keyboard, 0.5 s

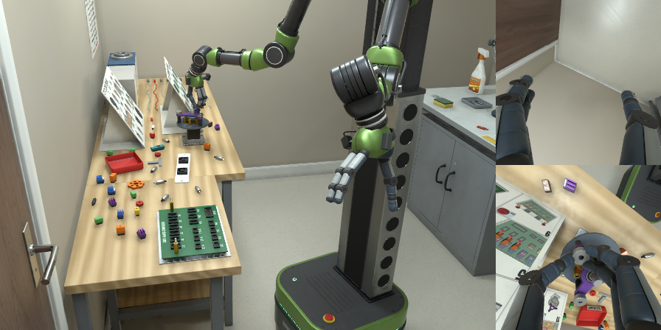R -223 703 2075, 5 100 -5, 72 -7 -69, 9, tips 0 -13 144, 12 16 146, -12 10 145. L 233 472 827, -15 88 -46, 87 33 35, 126, tips 0 75 145, 12 -74 147, -12 -74 147. Base. Camera 1654, 0 43 90, 100 -1 0

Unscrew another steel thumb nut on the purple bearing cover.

R> z9 thumb 0 -19 6 index 0 15 4 middle 0 10 2
